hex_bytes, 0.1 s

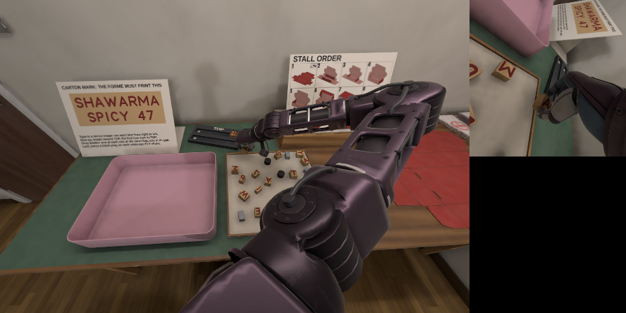R 41 461 447, 10 96 26, -93 0 37, 12, tips 12 21 104, 14 57 105, 5 37 56, -8 34 51, -18 34 46. Base. Head -49 49. Camera 524, 0 75 66, 100 0 0

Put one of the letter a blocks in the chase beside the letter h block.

7CE83E7FD8118008A8FFF8008008008008008008008017ED800800800800800800800800800800800
